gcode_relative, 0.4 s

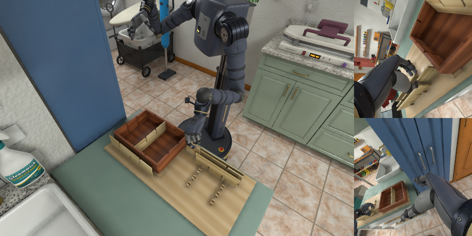R 449 -58 405, -8 84 -54, 99 1 -13, 96, tips 15 -12 123, 21 106 124, 4 106 125, -13 107 122, -28 104 102. L 358 515 105, -16 37 -92, -91 -42 -1, 20, tips 15 -30 124, 24 -64 126, 6 -64 125, -10 -40 66, -21 -39 60. Base. Camera 630 998 809, -25 -67 -70, -94 33 1

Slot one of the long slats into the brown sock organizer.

T2 G91 G1 X0.4 Y-0.1 Z-8.3 A0.0 B0.0 C0.3 S19.3
